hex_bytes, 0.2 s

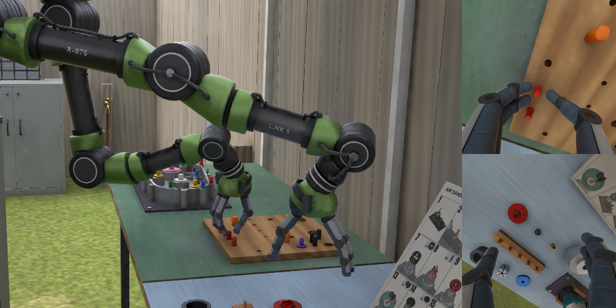R 160 434 1144, 0 100 -1, 90 0 -44, 126, tips 0 -75 146, 12 74 147, -12 74 147. L 12 521 1582, -8 100 -4, 87 9 48, 22, tips 0 20 146, 12 -19 147, -12 -20 147. Base. Camera 567, 1 20 98, 100 -3 0

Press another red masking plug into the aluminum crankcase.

80080080080080080000080080080080080080080080080080780381A800800800D25800800800800800800800800800800800800
